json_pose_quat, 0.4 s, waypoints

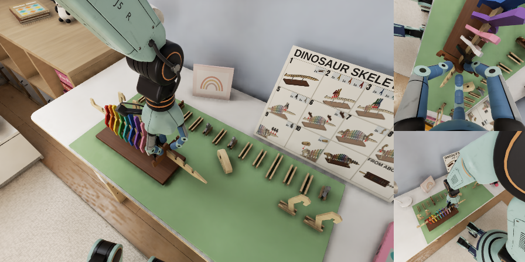R 363 -81 136, -1 3 -100, 95 -30 -2, 24, tips 0 -23 147, 16 9 146, -16 9 146. Base. Camera 69 -253 600, 60 18 -78, 29 -96 0
{"arm": {"position": [0.363, -0.081, 0.136], "rotation": [0.016, -0.806, -0.592, -0.004], "gripper": 0.024, "thumb": [0.000, -0.023, 0.147], "index": [0.016, 0.009, 0.146], "middle": [-0.016, 0.009, 0.146]}, "base": [0.000, 0.000, 0.000]}

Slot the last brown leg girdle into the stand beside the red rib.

{"arm": {"position": [0.368, -0.079, 0.164], "gripper": 0.028, "thumb": [0.000, -0.022, 0.147], "index": [0.019, 0.011, 0.147], "middle": [-0.019, 0.011, 0.147]}}
